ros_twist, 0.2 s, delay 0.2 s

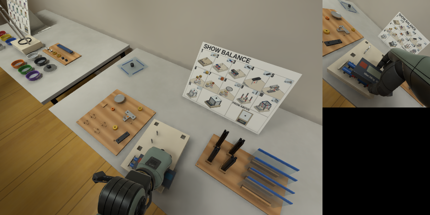R 407 216 96, 0 -1 -100, 90 43 0, 32, tips 19 21 149, 19 91 150, 8 54 76, -14 51 67. Base. Camera 347 68 661, 34 50 -79, 80 -60 -3

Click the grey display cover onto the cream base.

twist: {linear: {x: -0.029, y: 0.056, z: -0.043}, angular: {x: 0.00, y: 0.02, z: -0.03}}
gripper: {position: 0.017}
thumb: {thumb_x: 0.000, thumb_y: 0.000, thumb_z: 0.000}
index: {index_x: 0.000, index_y: 0.000, index_z: 0.000}
middle: {middle_x: 0.000, middle_y: 0.000, middle_z: 0.000}
ring: {ring_x: 0.000, ring_y: 0.000, ring_z: 0.000}
cmd_vel: {linear: {x: 0.000, y: 0.000}, angular: {z: 0.00}}
